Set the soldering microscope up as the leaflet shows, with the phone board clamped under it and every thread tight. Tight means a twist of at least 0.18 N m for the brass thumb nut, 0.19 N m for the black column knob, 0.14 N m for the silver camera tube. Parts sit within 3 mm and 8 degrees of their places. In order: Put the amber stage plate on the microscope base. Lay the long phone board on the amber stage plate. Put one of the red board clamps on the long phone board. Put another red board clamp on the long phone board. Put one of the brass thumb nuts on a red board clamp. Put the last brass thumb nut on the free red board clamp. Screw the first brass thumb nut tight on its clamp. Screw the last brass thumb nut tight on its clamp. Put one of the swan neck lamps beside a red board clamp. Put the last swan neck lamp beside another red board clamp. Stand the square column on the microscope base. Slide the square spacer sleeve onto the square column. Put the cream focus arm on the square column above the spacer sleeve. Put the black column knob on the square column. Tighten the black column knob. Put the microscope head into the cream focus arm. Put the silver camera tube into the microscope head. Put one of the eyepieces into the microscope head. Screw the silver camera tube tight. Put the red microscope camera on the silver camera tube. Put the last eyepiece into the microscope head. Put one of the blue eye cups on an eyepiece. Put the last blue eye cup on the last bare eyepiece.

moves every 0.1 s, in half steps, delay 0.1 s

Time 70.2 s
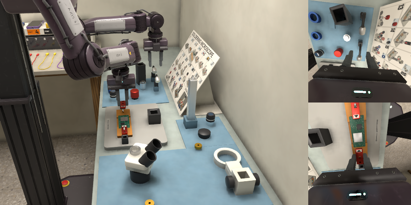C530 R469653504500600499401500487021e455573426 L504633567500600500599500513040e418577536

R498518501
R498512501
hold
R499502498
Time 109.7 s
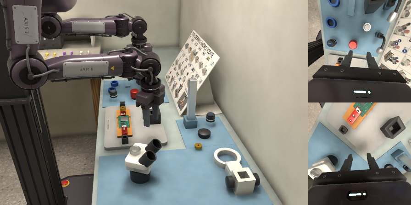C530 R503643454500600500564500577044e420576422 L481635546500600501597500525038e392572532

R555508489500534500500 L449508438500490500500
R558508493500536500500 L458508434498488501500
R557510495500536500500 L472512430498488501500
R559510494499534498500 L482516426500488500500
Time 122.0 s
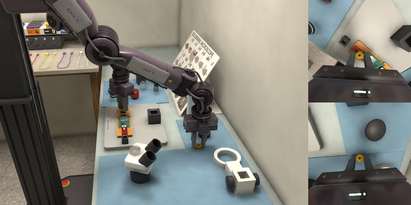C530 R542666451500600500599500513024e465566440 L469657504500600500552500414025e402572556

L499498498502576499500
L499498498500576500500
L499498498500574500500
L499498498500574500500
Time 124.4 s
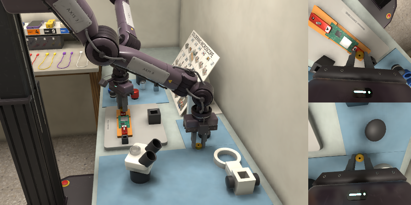C530 R542666451500600500599500513024e465566440 L468658504500600500439500579025e468546568

hold
hold
L497498499500500500515
hold
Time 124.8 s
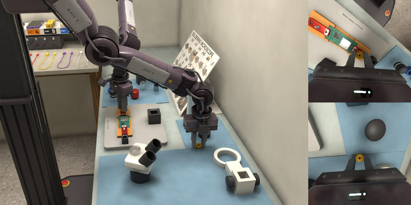C530 R542666451500600500599500513024e465567440 L468658504500600500439500579025e469545567

hold
hold
L500500500
hold
hold
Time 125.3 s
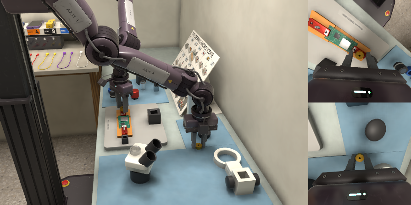C530 R542666451500600500599500513024e465567440 L468658504500600500439500579040e469545567

hold
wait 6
L498498501500492500500
L498498501500470500500
L498500501500448500500
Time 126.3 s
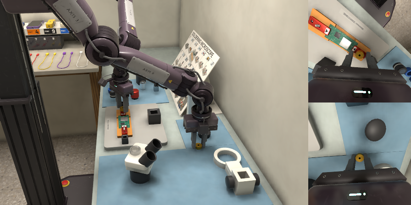C530 R542666451500600500599500513024e465566440 L468657504500600500431500572040e468546568

L498500501500440500500
L497500499500440500500
L497500499500440500500
L499498498502442499500
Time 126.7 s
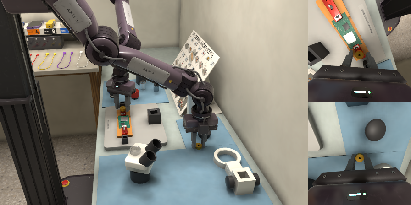C530 R542666451500600500599500513024e465567440 L468658504499600500406499533040e463550570

L500498500502442499500
L498500501500440500500
L498500501499440498500
L499498498499442498500
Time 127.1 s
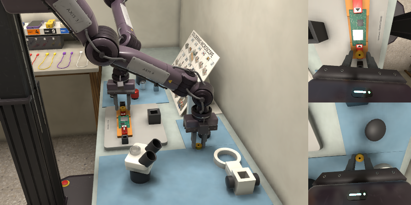C530 R542666451500600500599500513024e465567440 L468658504500600500402500482040e457553572

L499498498500442500500
L499500498500440500500
L497500499500440500500
L497500499500440500500
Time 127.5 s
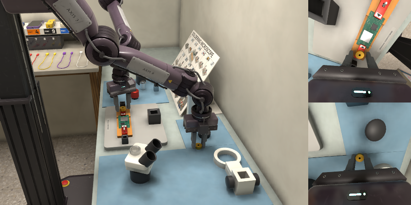C530 R542666451500600500599500513024e465566440 L468658504500600500417499444040e452557573

L499498498502440499500
L499498498502442499500
L499500498500442500500
L500500500500440500500
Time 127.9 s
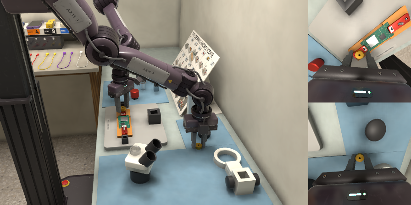C530 R542666451500600500599500513024e465566440 L468658504500600500456500410040e446560573

L498500501499440498500
L497500499499442498500
L497498499500442500500
L499498498500440500500
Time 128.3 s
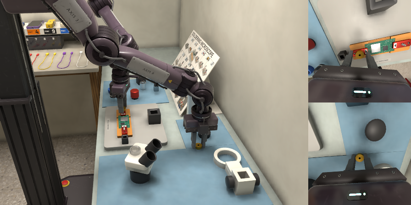C530 R542666451500600500599500513024e465566440 L468658504500600500501500400040e440563573

L499500498502440499500
L499500498502442499500
L497498499500442500500
L498498501500440500500
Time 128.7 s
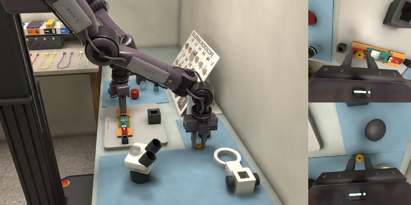C530 R542666451500600500599500513024e465566440 L468658504500600500540500408040e433566571

L499500498500448500500
L499500498500472500500
hold
hold
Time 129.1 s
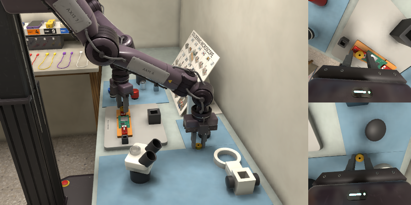C530 R542666451500600500599500513024e465566440 L468658504500600500561500421040e430567570

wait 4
L499498498500500500493
hold
hold
L497500499502500499504
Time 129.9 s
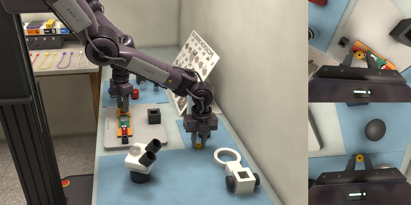C530 R542666451500600500599500513024e465566440 L469658504500600500561500421033e430567570

L497500499500500500493
hold
hold
L497500499501500497504
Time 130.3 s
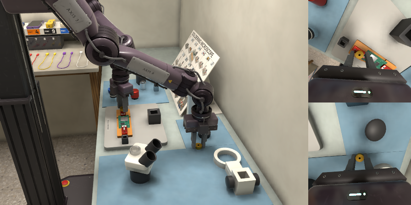C530 R542666451500600500599500513024e465566440 L468658504500600500561500421026e430567570

L499498498501500497493
L500498500500500500500
hold
hold
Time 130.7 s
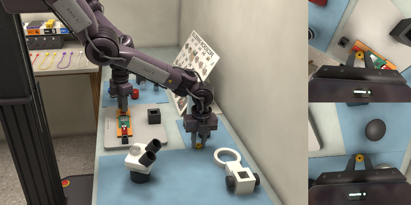C530 R542666451500600500599500513024e465566440 L468658504500600500561500421027e430567570

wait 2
L499500498500500500504
hold
L499500498500500500504
hold
L499498498
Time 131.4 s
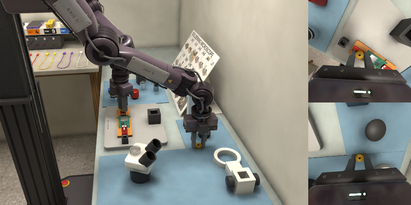C530 R542666451500600500599500513024e465566440 L468658504500600500561500421025e430567570

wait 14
L497498499
hold
hold
L497498499500510500500
L499498498500538500500
L499498498500566500500
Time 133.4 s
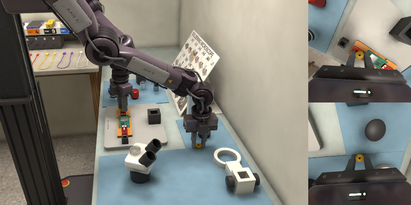C530 R542666451500600500599500513024e465566440 L468658504500600500544500410025e432566571

L499498498500576500500
L499498498500576500500
L497498499500576500500
L497498499500578500500
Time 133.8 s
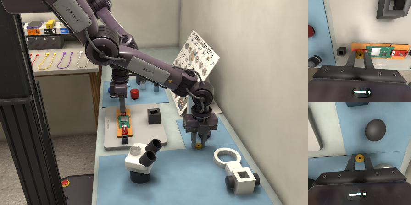C530 R542666451500600500599500513024e465566440 L468658504500600500493500400025e441562572

L497498499500578500500
L497498499500576500500
L497498499500576500500
L497498499500576500500
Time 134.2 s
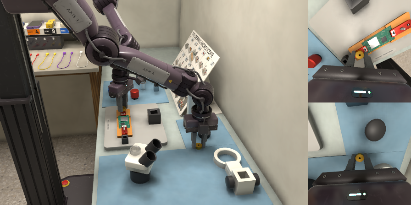C530 R542666451500600500599500513024e465566440 L468658504500600500438500422025e449558573

L497498499500576500500
L497498499500578500500
L499498498500578500500
L499498498500576500500
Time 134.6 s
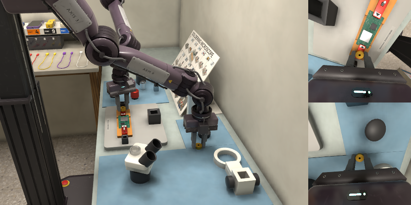C530 R542666451500600500599500513024e465567440 L468658504500600500404500471025e457554572

L499498498500576500500
L499498498500576500500
L499498498500576500500
L499498498500578500500
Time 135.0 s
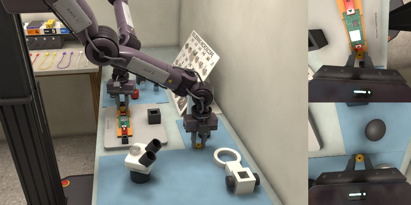C530 R542666451500600500599500513024e465567440 L468658504500600500404500529025e464549569

L499498498500578500500
L499498498500576500500
L499498498500566500500
L497498499500536500500
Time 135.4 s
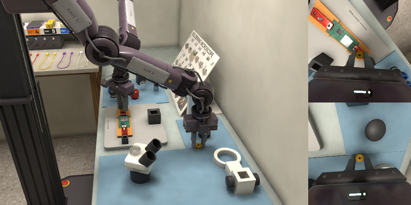C530 R542666451500600500599500513024e465567440 L468658504500600500438500578025e471544566

L497498499500510500500
hold
hold
L497498499500500500514
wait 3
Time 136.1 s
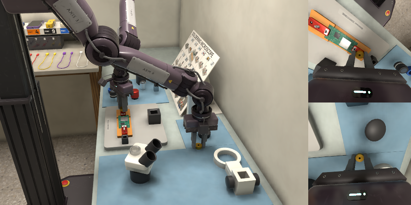C530 R542666451500600500599500513024e464567440 L468658504500600500439500579025e472543565

hold
L500500500
hold
hold
hold
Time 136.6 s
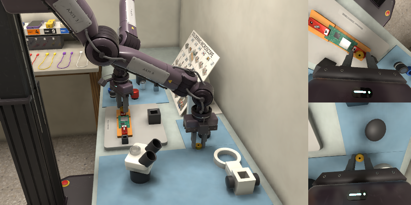C530 R542666451500600500599500513024e465567440 L468658504500600500439500579039e472543565

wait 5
L500498500500492500500
L500498500500470500500
L497500499500448500500
L496500501500440500500
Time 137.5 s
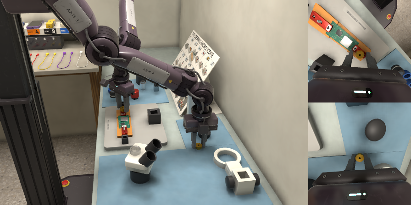C530 R542666451500600500599500513024e465567440 L469658504499600500423500564039e469545567

L498500501500440500500
L500498500502440499500
L497498499502442499500
L497500499500442500500
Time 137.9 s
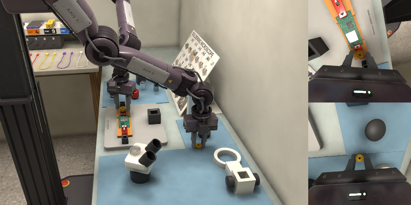C530 R542666451500600500599500513024e465567440 L468658504500600500403500523039e464549569

L497500499499440498500
L499498498499440498500
L499498498500440500500
L500500500500442500500
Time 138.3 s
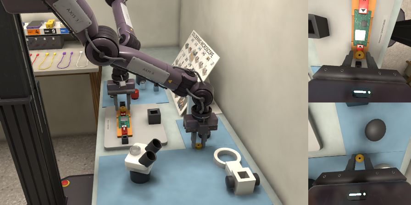C530 R542666451500600500599500513024e465567440 L468657504500600500403500476039e459553571

L500500500500442500500
L497500499500440500500
L497500499500440500500
L499498498502440499500
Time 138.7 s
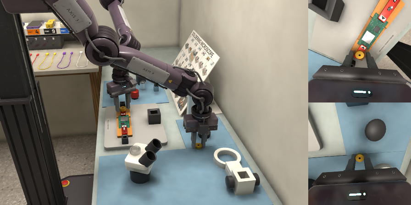C530 R542666451500600500599500513024e465566440 L468658504500600500424500435039e453556573

L499498498502442499500
L497500499500442500500
L497500499500440500500
L499498498499440498500
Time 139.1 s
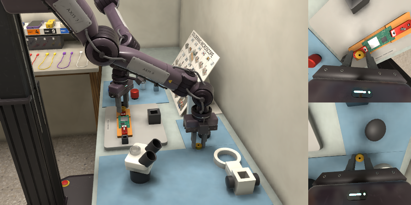C530 R542666451500600500599500513024e465566440 L468658504500600500461500408039e447559573

L499498498499442498500
L497500499500440500500
L497500499502440499500
L499498498502442499500
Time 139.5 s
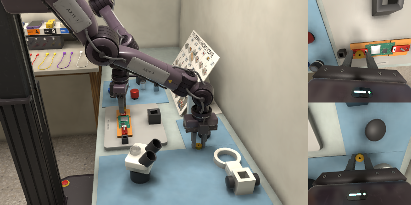C530 R542666451500600500599500513024e465566440 L468658504500600500507500400039e441562572

L500498500500442500500
L498500501500440500500
L498500501500440500500
L497500499500448500500
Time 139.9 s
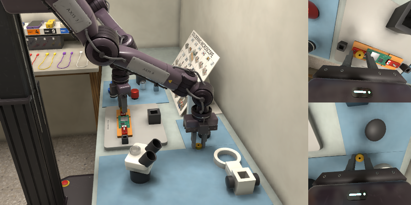C530 R542666451500600500599500513024e465566440 L468658504500600500555500417039e434565571

L497500499500472500500
L499498498
hold
hold
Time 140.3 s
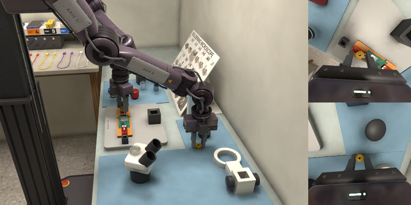C530 R542666451500600500599500513024e465566440 L468658504500600500561500421039e433566571

hold
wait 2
L499500498502500499493
hold
hold
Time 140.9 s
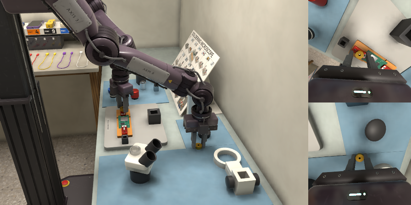C530 R542666451500600500599500513024e465566440 L468658504500600501561500421039e433566570

L497498499500500500504
hold
L498500501500500500493
L500500500
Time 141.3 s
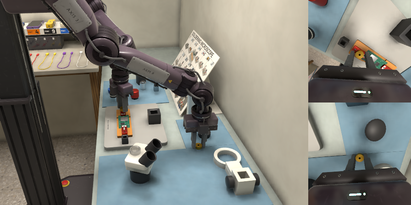C530 R542666451500600500599500513024e465566440 L468658504500600501561500421032e433566571

hold
L499498498499500498504
L497498499499500498493
L497498499500500500500
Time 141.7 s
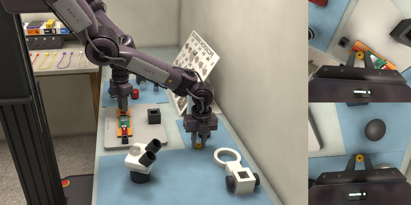C530 R542666451500600500599500513024e465566440 L468658504501600500561500421026e433566571

hold
L497500499500500500504
L499500498500500500504
hold
hold
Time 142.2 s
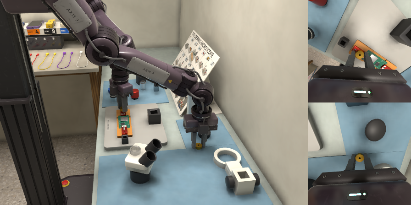C530 R542666451500600500599500513024e465566440 L468658504500600500561500421026e433566571

L500498500500500500504
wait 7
L497498499
hold
hold
hold
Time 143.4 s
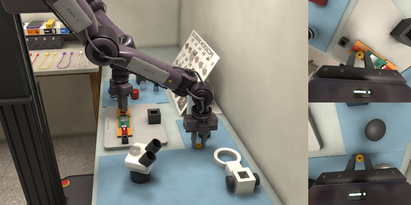C530 R542666451500600500599500513024e465566440 L468658504500600500561500421025e433566571

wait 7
L499498498500510500500
L499498498500540500500
L499498498500566500500
L497498499500576500500
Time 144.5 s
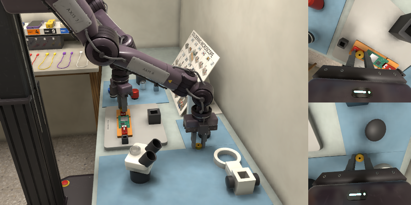C530 R542666451500600500599500513024e465566440 L468658504500600500543500410025e437564571

L497498499500576500500
L497498499500576500500
L497498499500578500500
L497498499500578500500
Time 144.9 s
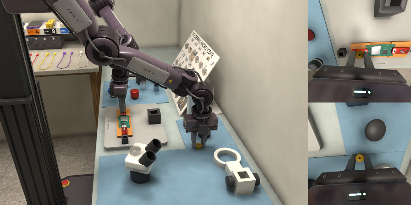C530 R542666451500600500599500513024e465566440 L468658504500600500477500403025e446560573

L497498499500576500500
L499498498500576500500
L499498498500576500500
L499498498500576500500
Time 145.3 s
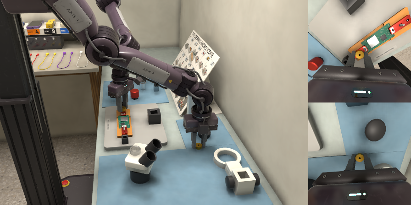C530 R542666451500600500599500513024e465566440 L468658504500600500432500427025e453556572

L499498498500578500500
L499498498500578500500
L499498498500576500500
L499498498500576500500
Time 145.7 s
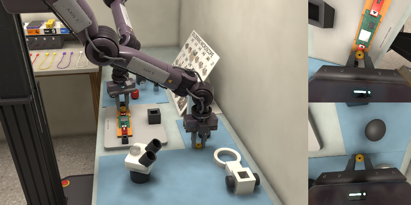C530 R542666451500600500599500513024e465566440 L468658504500600500402500478025e461551571

L499498498500576500500
L499498498500576500500
L499498498500578500500
L499498498500576500500
